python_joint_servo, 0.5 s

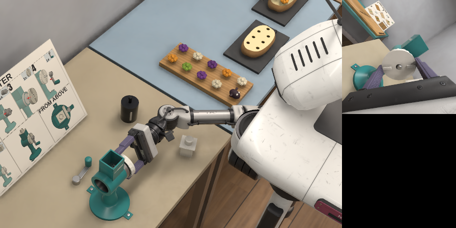R joints 92 63 -112 127 -35 49 -154, 561 117 148, 2 100 0, 44 -1 90, 83. Torso joints 663. Base. Camera 54 907 1532, 28 -57 -77, -83 -55 11
arm.servo_j([1.610, 1.093, -1.961, 2.210, -0.606, 0.851, -2.690])
arm.gripper.move(0.083)
torso.move(0.663)
base.move(0.000, 0.000, 0.000)

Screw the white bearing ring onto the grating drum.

arm.servo_j([1.600, 1.094, -1.954, 2.214, -0.607, 0.841, -2.681])
arm.gripper.move(0.079)
